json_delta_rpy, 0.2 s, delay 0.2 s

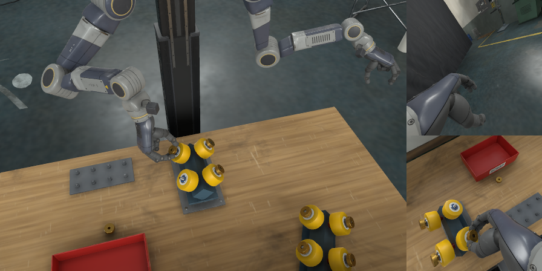R 425 -129 127, 1 71 -71, 53 -60 -60, 21, tips 14 29 124, 24 64 125, 6 66 126, -10 43 56, -22 42 51. L 266 698 80, 18 16 -97, -49 -84 -23, 62, tips 15 -8 124, 24 -85 125, 6 -85 125, -10 -40 67, -21 -39 59. Base. Camera 1009 -187 870, -63 16 -76, 26 97 0

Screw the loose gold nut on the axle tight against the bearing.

{"right": {"rotation": {"roll": 0.0, "pitch": 0.1, "yaw": -0.3}, "grip": 0.27, "thumb": {"thumb_x": -0.4, "thumb_y": -4.5, "thumb_z": 0.6}, "index": {"index_x": 0.5, "index_y": 4.3, "index_z": 0.7}, "middle": {"middle_x": 0.0, "middle_y": 4.2, "middle_z": 0.7}}, "left": {"position": {"x": -0.3, "y": 0.0, "z": 0.1}, "grip": 0.65}}
